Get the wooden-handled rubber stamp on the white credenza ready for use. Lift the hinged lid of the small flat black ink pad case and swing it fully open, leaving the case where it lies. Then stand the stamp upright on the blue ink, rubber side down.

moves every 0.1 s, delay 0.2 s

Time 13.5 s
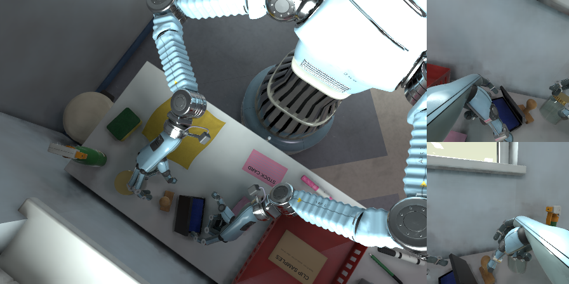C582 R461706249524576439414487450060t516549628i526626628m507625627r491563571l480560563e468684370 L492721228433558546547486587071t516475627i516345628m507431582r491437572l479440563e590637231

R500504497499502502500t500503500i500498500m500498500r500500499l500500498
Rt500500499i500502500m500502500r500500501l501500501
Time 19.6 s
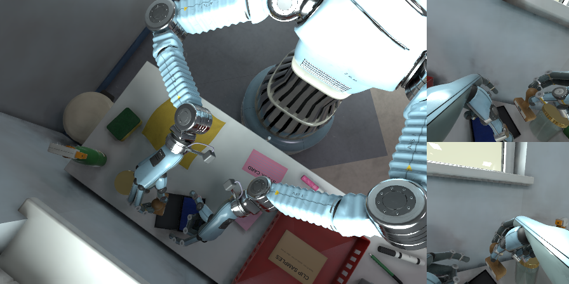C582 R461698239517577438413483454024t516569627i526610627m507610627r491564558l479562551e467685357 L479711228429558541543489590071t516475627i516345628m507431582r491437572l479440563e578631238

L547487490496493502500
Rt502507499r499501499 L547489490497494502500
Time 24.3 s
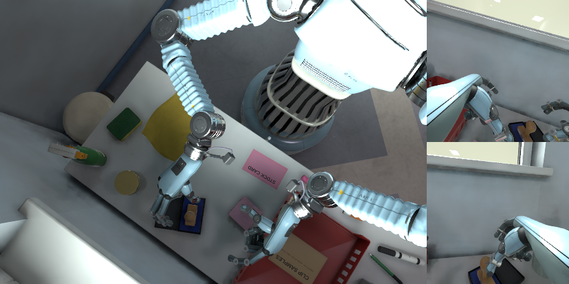C582 R475706235525577441420482442079t516541628i526637627m507637627r491563572l479560563e470692354 L515701219421557521525500597071t516475627i516345628m507431582r491437572l479440563e606621232

R475465503
R478469503
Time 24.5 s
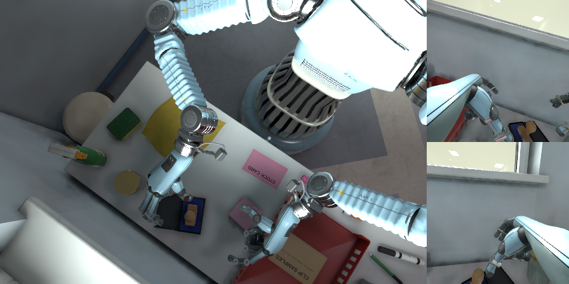C582 R470697236526577441421482442080t516541628i526637627m507638627r491563572l479560563e467685356 L515701219421557521525500597071t516475627i516345628m507431582r491437572l479440563e606621232

R483475504
R488481504
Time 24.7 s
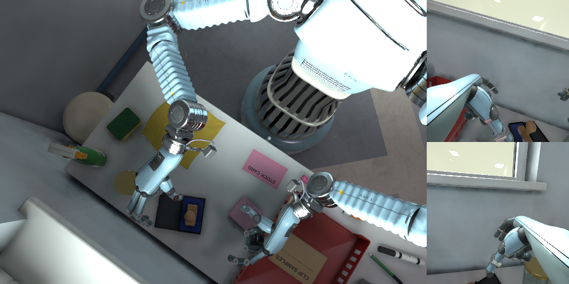C582 R466692236526577442421482441080t516541628i526637627m507638627r491563572l479560563e465679358 L515701219421557521525500597071t516475627i516345628m507431582r491437572l479440563e606621232

R493488502
hold
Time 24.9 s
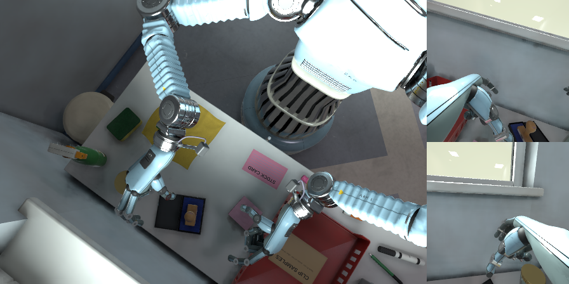C582 R462686237526577442421483441080t516541628i526637627m507638627r491563572l479560563e464674359 L515701219421557521525500597071t516475627i516345628m507431582r491437572l479440563e606621232

hold
hold
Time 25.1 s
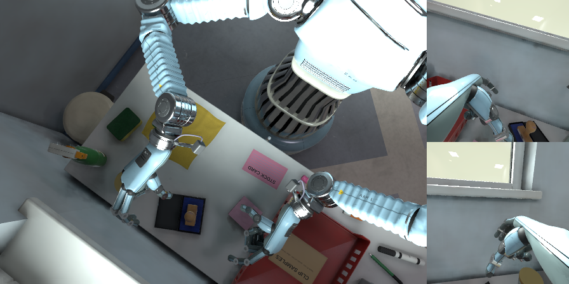C582 R460683237526577442421482441080t516541628i526637627m507638627r491563572l479560563e463673359 L515701219421557521525500597071t516475627i516345628m507431582r491437572l479440563e606621232

hold
hold
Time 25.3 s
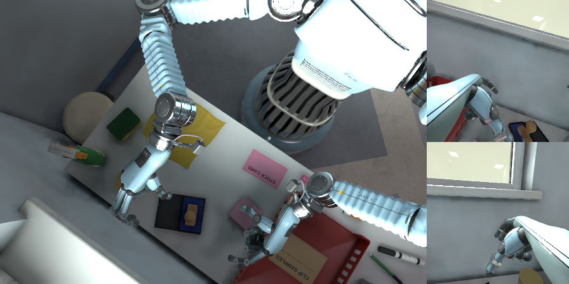C582 R460683237526577442421482441080t516541628i526637627m507638627r491563572l479560563e463672359 L515701219421557521525500597071t516475627i516345628m507431582r491437572l479440563e606621232

hold
hold
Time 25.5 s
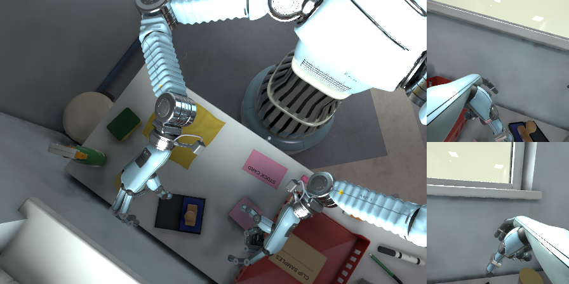C582 R460683237526577442421482441080t516541628i526637627m507638627r491563572l479560563e463672359 L515701219421557521525500597071t516475627i516345628m507431582r491437572l479440563e606621232

hold
hold
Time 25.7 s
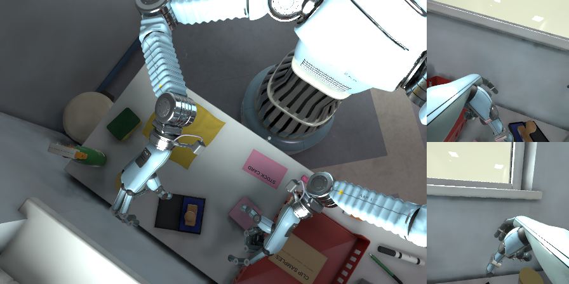C582 R460683237526577442421482441080t516541628i526637627m507638627r491563572l479560563e463673359 L515701219421557521525500597071t516475627i516345628m507431582r491437572l479440563e606621232

hold
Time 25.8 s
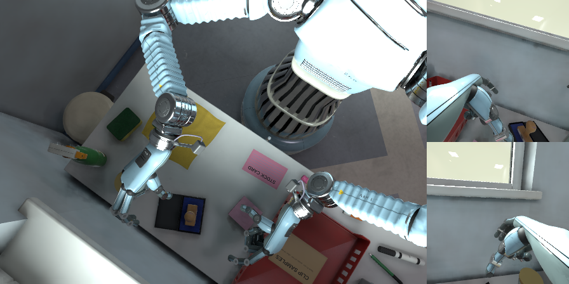C582 R460683237526577442421482441080t516541628i526637627m507638627r491563572l479560563e463673359 L515701219421557521525500597071t516475627i516345628m507431582r491437572l479440563e606621232

hold
hold
hold
hold
hold
hold
R500499501
done
